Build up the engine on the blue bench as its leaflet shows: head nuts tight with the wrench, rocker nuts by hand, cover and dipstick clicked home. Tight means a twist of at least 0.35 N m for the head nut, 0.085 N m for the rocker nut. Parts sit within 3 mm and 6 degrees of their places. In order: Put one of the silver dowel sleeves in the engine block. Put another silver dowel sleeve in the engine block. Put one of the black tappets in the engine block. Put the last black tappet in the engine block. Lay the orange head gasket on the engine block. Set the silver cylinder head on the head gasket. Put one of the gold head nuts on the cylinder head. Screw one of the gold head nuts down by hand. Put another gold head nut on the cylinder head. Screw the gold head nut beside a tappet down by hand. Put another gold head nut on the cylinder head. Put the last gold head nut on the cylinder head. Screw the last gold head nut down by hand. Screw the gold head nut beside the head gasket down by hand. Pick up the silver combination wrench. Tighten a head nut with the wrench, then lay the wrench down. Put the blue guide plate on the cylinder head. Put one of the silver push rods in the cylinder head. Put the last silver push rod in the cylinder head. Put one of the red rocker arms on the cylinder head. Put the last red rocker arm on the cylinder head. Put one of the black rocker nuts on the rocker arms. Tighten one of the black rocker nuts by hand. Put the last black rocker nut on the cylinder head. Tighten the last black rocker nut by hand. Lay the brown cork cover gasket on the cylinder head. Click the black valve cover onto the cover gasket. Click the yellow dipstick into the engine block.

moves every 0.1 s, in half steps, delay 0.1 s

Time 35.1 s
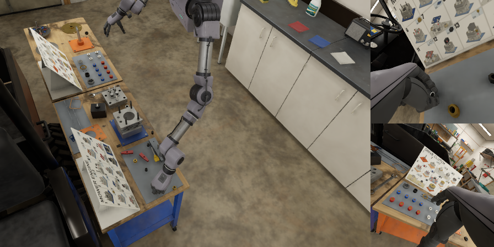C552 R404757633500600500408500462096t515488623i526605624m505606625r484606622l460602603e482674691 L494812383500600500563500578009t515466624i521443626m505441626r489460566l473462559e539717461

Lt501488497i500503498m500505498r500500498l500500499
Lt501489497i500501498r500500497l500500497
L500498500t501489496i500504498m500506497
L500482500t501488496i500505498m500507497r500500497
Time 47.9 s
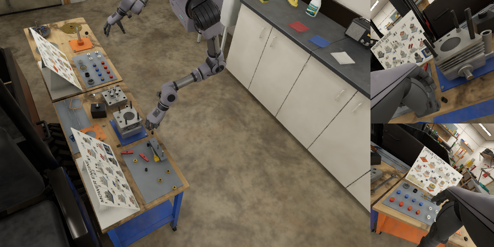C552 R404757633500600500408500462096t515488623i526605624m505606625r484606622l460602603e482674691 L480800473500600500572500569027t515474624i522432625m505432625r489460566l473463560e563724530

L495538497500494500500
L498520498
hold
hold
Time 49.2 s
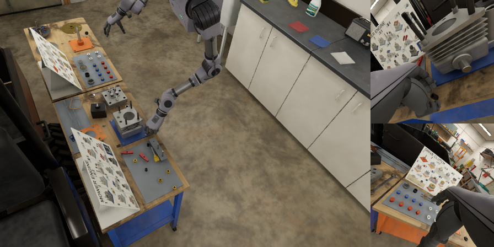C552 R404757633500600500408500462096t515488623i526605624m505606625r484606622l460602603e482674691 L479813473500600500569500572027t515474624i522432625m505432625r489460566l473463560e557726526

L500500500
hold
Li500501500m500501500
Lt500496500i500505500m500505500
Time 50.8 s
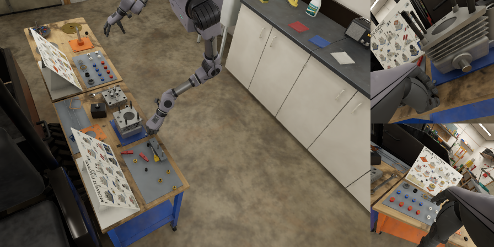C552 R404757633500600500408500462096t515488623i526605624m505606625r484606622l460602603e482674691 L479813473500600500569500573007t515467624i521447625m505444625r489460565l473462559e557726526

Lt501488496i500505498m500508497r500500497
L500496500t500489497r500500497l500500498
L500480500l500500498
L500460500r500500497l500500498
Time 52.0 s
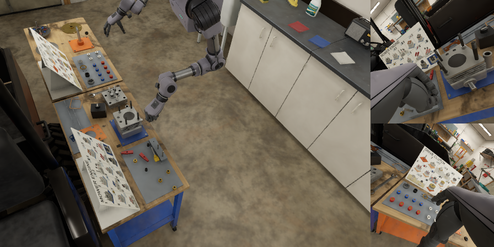C552 R404757633500600500408500462096t515488623i526605624m505606625r484606622l460602603e482674691 L478780473500600500574500567000t516462623i521450624m505445625r488458556l472461552e562722535

L480436504500536500500t499492497i500501499m500509496l500499499
L476442503500536500500t499490496i500502499
L460460504500536500500t499488495i500503498m500510495
L442478504502536500500i500503499
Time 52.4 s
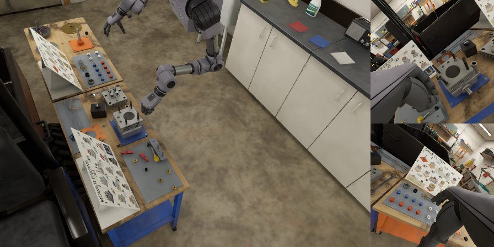C552 R404757633500600500408500462096t515488623i526605624m505606625r484606622l460602603e482674691 L473767474500600499589500546000t516462623i521450624m505445625r488457556l472460551e560723533

L429492505502536500500t498490496
L426496506500536500500t498491497i500501500m500509496
L424500506500536500500t499489497i500502500m500510496
L424500508502536500500t499487496m500511495
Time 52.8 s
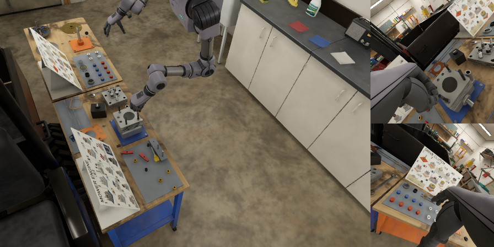C552 R404757633500600500408500462096t515488623i526605624m505606625r484606622l460602603e482674691 L459765475500600499598500521000t515462623i521451624m505445625r488457556l472460550e549728526

L424500506502536500500t499489497
L424498506500536502500t499488496i500502499
L424498506500536502500t499487495m500512494
L428502505500534500500
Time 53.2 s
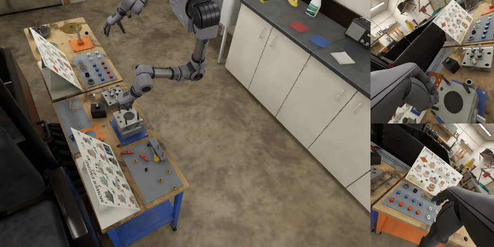C552 R404757633500600500408500462096t515488623i526605624m505606625r484606622l460602603e482674691 L443765477500600500600500495000t515462624i521451624m505445626r488457556l472460550e534730519

L439524503500528500500
L456548503500520502500m500512493
L478564503500512502500
L494566499
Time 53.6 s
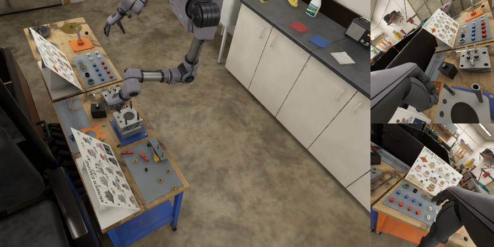C552 R404757633500600500408500462096t515488623i526605624m505606625r484606622l460602603e482674691 L432772478500600500597500477000t515462624i521451624m505445626r488457556l472460550e522730513

L502556500
L502542500500498500500
L500522500
Lt498492497i500499500m500510495
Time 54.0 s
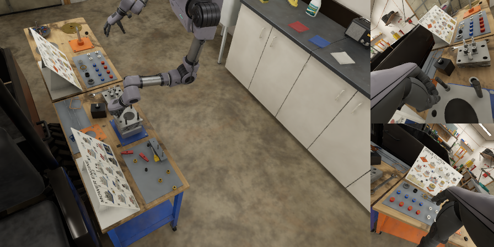C552 R404757633500600500408500462096t515488623i526605624m505606625r484606622l460602603e482674691 L431782478500600500597500476000t515462623i521451624m505445625r488457556l472460550e523730511

hold
hold
Lt498494498i500498501m500507497
Lt499499499i500499500m500505498l500500501
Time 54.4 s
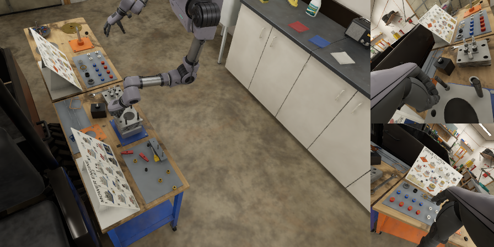C552 R404757633500600500408500462096t515488623i526605624m505606625r484606622l460602603e482674691 L431783477500600500597500476000t515463624i521450624m505445625r488457556l472460550e523730511

Lt499499500m500504498r500501502l500501502
Lr500501503l500501503
Lr500501503
Lr500501502l500501502
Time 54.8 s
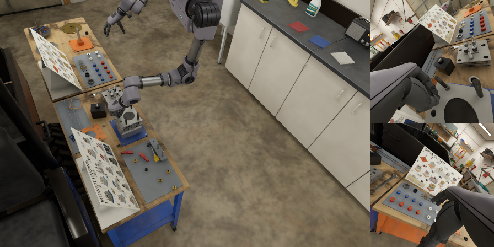C552 R404757633500600500408500462096t515488623i526605624m505606625r484606622l460602603e482674691 L431783478500600500597500477003t514465624i521449624m505446625r488458558l472461553e523730511

hold
hold
R498502482498498502500t500503501i500497501m500497500r500497500l501498501
R498504460495494507500t500506501i499493501m500493500r501493500l501495503
R499506429490488510500t500510501i499490501m500490500r501490500l502493503
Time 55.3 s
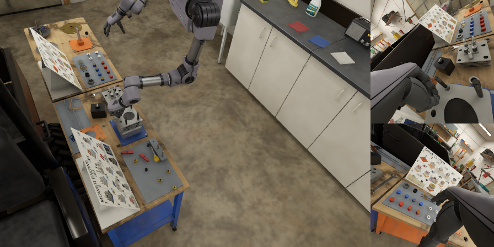C552 R403757632499600500408499461096t515488623i526605625m505606625r484606622l460601603e484678690 L431783478500600500597500477003t514465624i521449624m505446625r488459559l473462554e523730511

R498506415489484515500t500511500i499490500m500489500r501490500l501494503
R494506405487484517500t500511500i499491500m500489500r501490500l501494503
R494506403487482517500t500510500i499490500m500489500r501489500l501494503
R494506407489482515500t500511500i499490500m500489500r501489500l502492502
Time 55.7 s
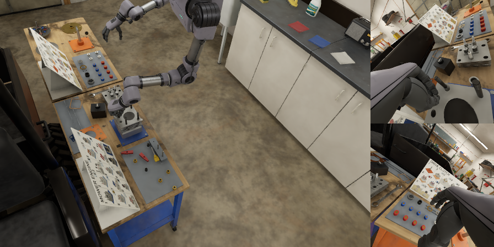C552 R403759615491599492412488453076t515501624i525592626m505593625r485593622l462594607e498705673 L431783478500600500597500477003t514465624i521449624m505446625r488459559l473462554e523730511

R493506409489484515500t500511500i499490500m500489500r501489500l502491501
R494508407487484515500t500511500i499490500m500489500r501489500l502491500
R494508405487484515500t500510500i499489500m500489500r501489500l502492499
R495508409487484517500t500510500i500495500m500495500r500495500l502492499
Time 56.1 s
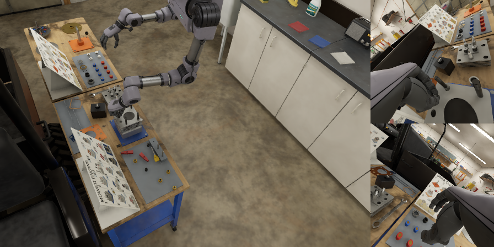C552 R401760595482597482421474445049t515514624i523579626m505579625r486579622l465582610e503721650 L431783477500600500597500477003t514465624i521449624m505446625r488459559l473462554e523730511

R494508407487484515500t500502500i500495500m500495500r500495500l501496500
R495510409487482515500t500502500i500496500m500496500r500496500l501495500 Lt501496499m500503499r500500501
R492510406487482515500t500501500i500497500m500499500l501496500
R493508409487484515500t501512498i499493498m500497499l501496500
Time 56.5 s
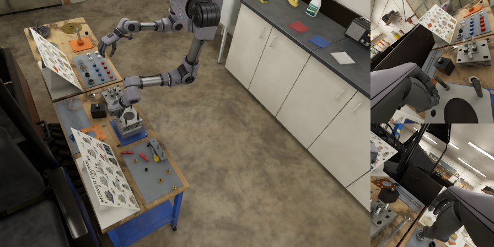C552 R400762576474592471431461439035t515521624i523571626m505571625r487571622l466574609e505728630 L431783478500600500597500477003t514465624i521449624m505446625r488459560l473462554e523730511

R495508409487484515500t500502500i500499500m500499500l500499500
R495508411487484515500t500503500i500498500m500498500l500499500
R495508409487482515500t499496501i500502501m500500501
R494510407487482515500i500501500
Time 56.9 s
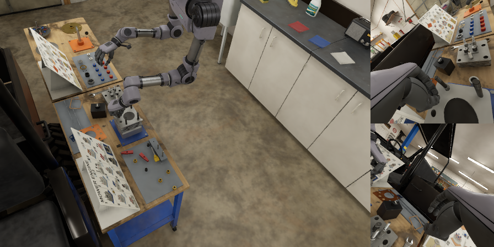C552 R398763556468586459444448435027t515526624i522568625m505569625r487569622l467571609e503730615 L431783478500600500597500477002t515465624i521449624m505445626r488459560l473462554e523730511

R494510405487482515500m500501500
R494510405487484515500
R495510409487484515500
R495510409487484515500
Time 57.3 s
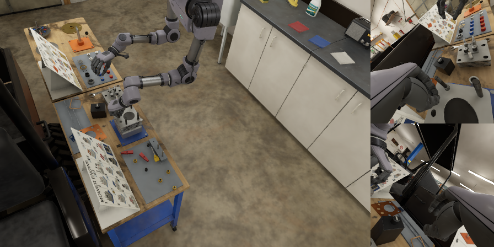C552 R397765536465578448458437435029t515524625i522569625m505569625r487569622l467570609e498730603 L431783478500600500597500477002t515465624i521449624m505445626r488459560l473462554e523730511

R493510409487482515500
R492508408487482515500
R491508410487482515500
R493510409487484515500
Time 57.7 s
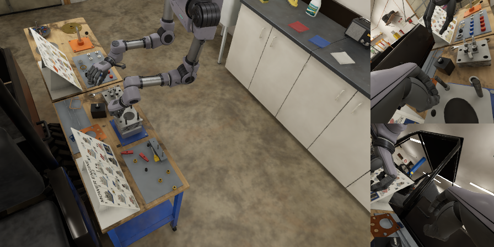C552 R396766516463568437473427437030t515524625i522569625m505570625r487569622l467570609e489729594 L431783478500600500597500477002t515465624i521449624m505445626r488459560l473462554e523730511

R493512411489484515500
R493510420490484512500
R493510430490486512500
R495506448492490510500
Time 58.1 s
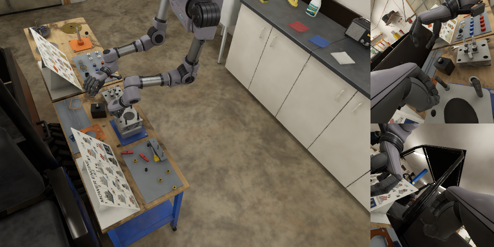C552 R394768497464559427488420441030t515524625i522569625m505570625r487569622l467570609e474725586 L431783478500600500597500477002t515465624i521449624m505445626r488459560l473462554e523730511

R497504466495492505500
R498504482
hold
hold
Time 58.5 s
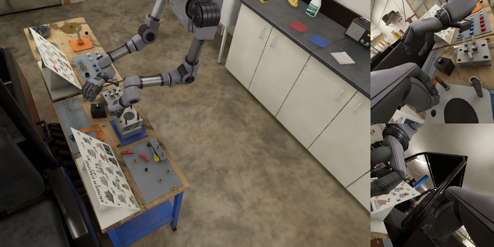C552 R394768489465554423496417444030t515524625i522569625m505570625r487569622l467570609e463720582 L431783478500600500597500477002t515465624i521449624m505445626r488459560l473462554e523730511

hold
L498500502
L497502503
L495506505
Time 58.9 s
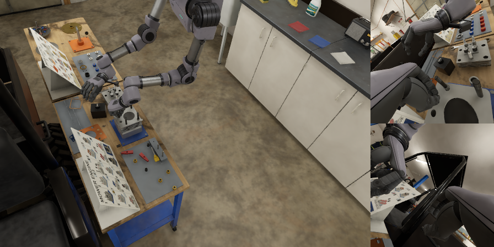C552 R394769489466554423495417444030t515524625i522569625m505570625r487569622l467570609e463720582 L431783478500600500597500477002t515465624i521449624m505445626r488459560l473462554e523730511

L495506505
L495504505
L497502503
hold
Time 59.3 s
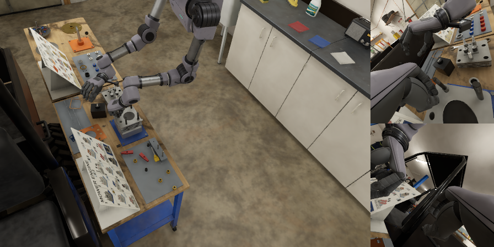C552 R394769489466554423495417444030t515524625i522569625m505570625r487569622l467570609e463720582 L430784479500600500597500476002t515465624i521449624m505445626r488459560l473462554e522730512

L498500500
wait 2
L500502500
Lt499497499
L500504500
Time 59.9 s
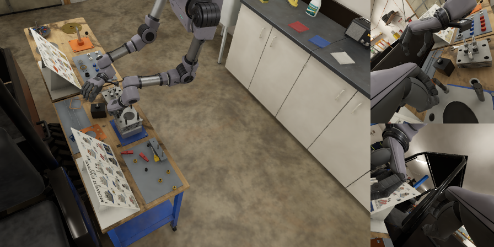C552 R394769489466554423495417444030t515524625i522569625m505570625r487569622l467570609e463720582 L430784479500600500597500477002t515465624i521449624m505445626r488459560l473462554e521730512

L500506500
L500508500
L500508500
L500506500
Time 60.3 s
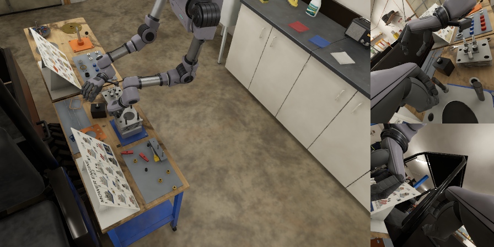C552 R394769489466554423495417444030t515524625i522569625m505570625r487569622l467570609e463720582 L430785479500600500597500477002t515465624i521449624m505446626r488459560l473462554e521730512

hold
hold
hold
Lt500498499m500502499
Lt500499500m500501500
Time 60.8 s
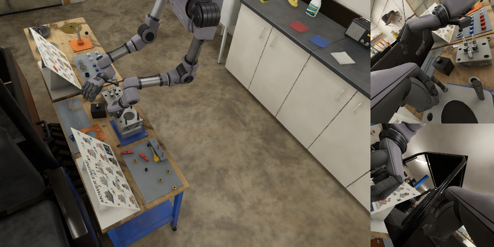C552 R394769489466554423495417444030t515524625i522569625m505570625r487569622l467570609e463720582 L430786479500600500597500477002t515465624i521449624m505446626r488459560l473462554e521730512

Lt500501500i500499500m500499500
Lm500499500
Lt500501500i500498500m500498500
Lt500501500i500498500
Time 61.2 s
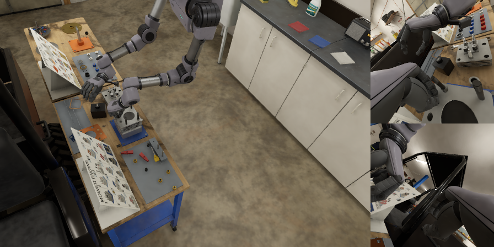C552 R394769489466554423495417444030t515524625i522569625m505570625r487569622l467570609e463720582 L430786479500600500597500477004t515466624i521449624m505445626r488459560l473462554e521730512

Lt500505500i501494501m500494500
Lt500508500i501488501m500490499r500501503l500501503
Lt500508500i501487501m500490499r500501504l500501504
Lr500501504
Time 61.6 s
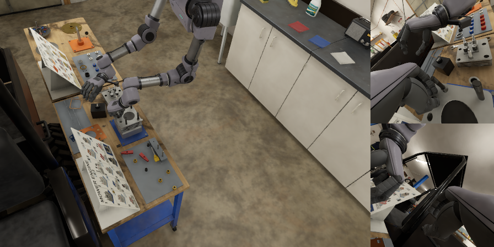C552 R394769489466554423495417444030t515524625i522569625m505570625r487569622l467570609e463720582 L430786479500600500597500477014t515470624i521442625m505439626r489459561l473462555e521730512

Lt500501500r500500503l500500502
Lt500499500i500498500
Ll500500501
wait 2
L500488500
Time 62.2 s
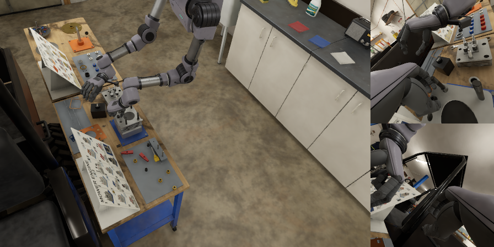C552 R394769489466554423495417444030t515524625i522569625m505570625r487569622l467570609e463720582 L430786479500600500597500477026t515474624i522433625m505433625r489460566l473462559e521730512

L502472500
L502454500
L504440499
L505436497
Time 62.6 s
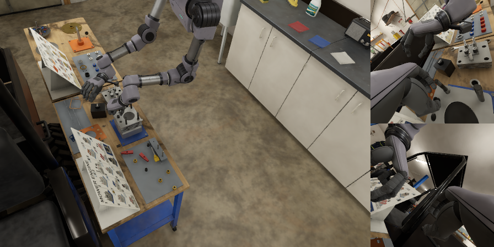C552 R394769489466554423495417444030t515524625i522569625m505570625r487569622l467570609e463720582 L430781479500600500597500477026t515474624i522433625m505433625r489460566l473462559e522730512

L509438494
L507452494
L505468495
L502486498
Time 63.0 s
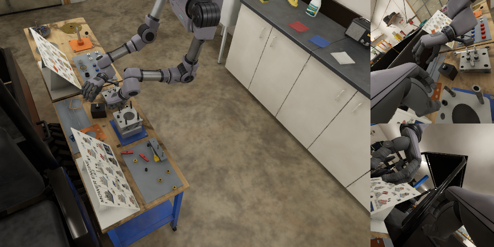C552 R394769489466554423495417444030t515524625i522569625m505570625r487569622l467570609e463720582 L432768478500600500597500477026t515474624i522433625m505433625r489460566l473462559e522730513

hold
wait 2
Lt500501500i500498501m500501500
Lt500509502i501489503m500507496
Lt500523502i502478503m500521477
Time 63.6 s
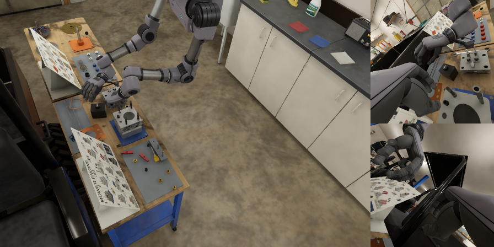C552 R394769489466554423495417444030t515524625i522569625m505570625r487569622l467570609e463720582 L432766478500600500597500477026t515474624i522432625m505433625r489460566l473462559e521730512

Lt500531500i503469499m500522461
Lt500529497i502474497m500514458
Lm500503473
Lm500500488
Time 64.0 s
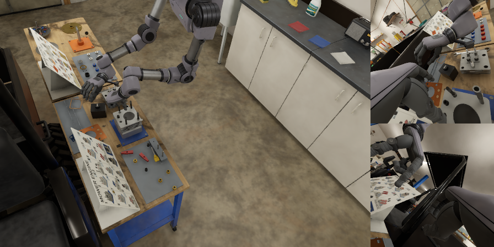C552 R394769489466554423495417444030t515524625i522569625m505570625r487569622l467570609e463720582 L432766478500600500597500477060t515504625i525401626m505456587r489460566l473462559e521730512

Lm500500496
hold
R502500502 L502500498500496500500t501497501i500503501
R506500507498500502500 L505498493500490500500t500493501i499507500
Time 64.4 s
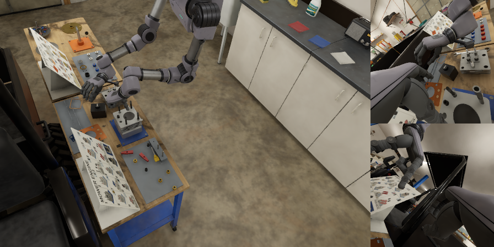C552 R394769489466554423495417444030t515524625i522569625m505570625r487569622l467570609e463720582 L432766478500600500597500477070t515512623i526397625m505456574r489460566l473462559e521730512

R513500512 L507498486500482500500t500490501i499510500
R518502519496498501500 L512498481500472500500t500489500i499509499
R521502520496498501500 L513498477500466500500t500490500i499509500
R522502524496500501500 L513498477500464500500t500490500i499509500
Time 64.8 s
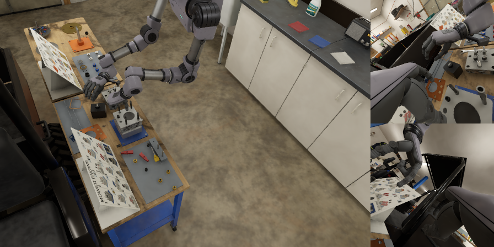C552 R396769491466552422497416446030t515524625i522569625m505570625r487569622l467570609e466722583 L434766474500600500600500492052t515500624i525409625m505456574r489460566l473462559e523730513

R521500522496500501500 L513498475500464500500t500489500i499510500
R521500522496498501500 L515498474498464500500t500489500i499511500
R521500522494498501500 L513496475498466500500t500489500i499511500
R521500522 L511496475500466500500t500490500i499511500
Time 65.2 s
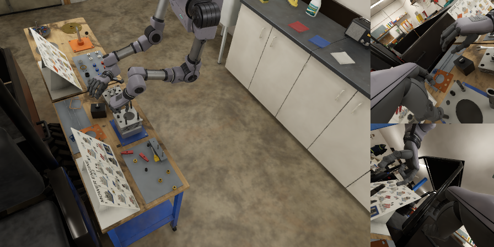C552 R401769496466550420498415448030t515524625i522569625m505570625r487569622l467570609e472725587 L437766469500600500598500518033t515487624i523422626m505456574r489460566l473462559e526730515

R523502522496500501500 L513496475500466500500t500492500
R523502522496500501500 L515496472498464498500t500492500i500505500
R523502522494498501500 L515496474498464498500t500501500i500503500
R522502524494498501500 L513498475500464500500t500497499i499508499m500500498r500500498l500500499
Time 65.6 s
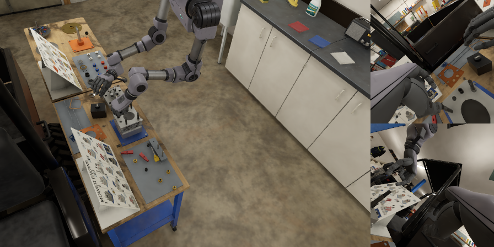C552 R405769501466547419498413450030t515524625i522569625m505570625r487569622l467570609e477727591 L439765464500600500591500542018t515477625i522431626m505456574r489460566l473462559e528730516

R521500522 L513498475500466500500t500499500i500502500m500501500r500500501l500500501
R523502522496500501500 L513498475500466500500t500499500i500501500m500500501r500500501
R523500522496500501500 L511500475498466500500t500495499i500503499m500500499r500500499l500500499
R521502522494498501500 L509504476498464498500t500499500i500499500m500499500r500501500l500500499
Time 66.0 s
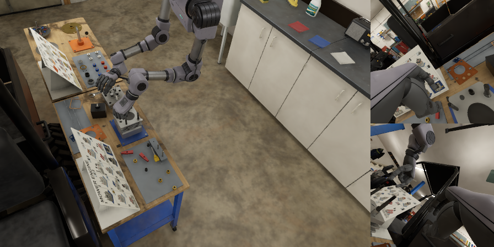C552 R410769505466545417499412453030t515524625i522569625m505570625r487569622l467570609e482729595 L442764458500600501578500563015t515476624i522435625m505457574r489460566l473463560e528730517

R521502522 L507508476500464498500t500499500i500499500r500501500l500500499
R521502522496500501500 L507510476500466500500t500500501i500497501m500500501r500500501l500500501
R523500522496500501500 L507510474498466500500
R523502522494498501500 L507510476498466500500t500499500
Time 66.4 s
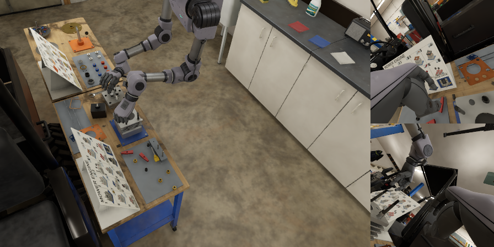C552 R415769510466542416500411455030t515524625i522569625m505570625r487569622l467570609e486730598 L444766453500600500560500580014t515474624i522434626m505456574r489460566l473463559e526730516

R519500522 L505510476500464500500
R519500522496500501500 L506510478500464500500
R521502522496500501500 L507510476500464498500
R521502522494498501500 L508512478500466498500
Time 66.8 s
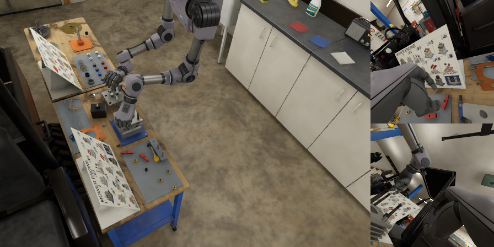C552 R419769514466539414501409458030t515524625i522569625m505570625r487569622l467570609e490730602 L445768449500600500537500593014t515474624i522434626m505456574r489460566l473462560e524730514

R521500522 L505510476500466500500
R523502522496500501500 L505510476500464500500
R523502522496500501500 L507510474500464500500
R521502520494498501500 L505510476500466498500
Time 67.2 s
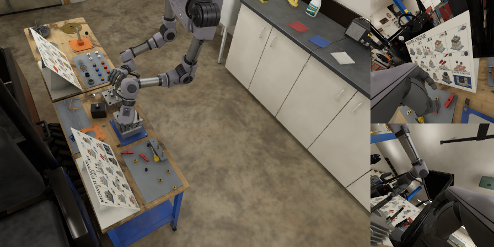C552 R424770519467537413502408461030t515524625i522569625m505570625r487569622l467570609e493731606 L446770444500600500513500599014t515474624i522434626m505456574r489460566l473462560e520729510

R521502520 L506510478500468498500
R519502521496500501500 L506508480500470500500
R515500515 L506506482498476500500
R510500510 L503506487500482500500
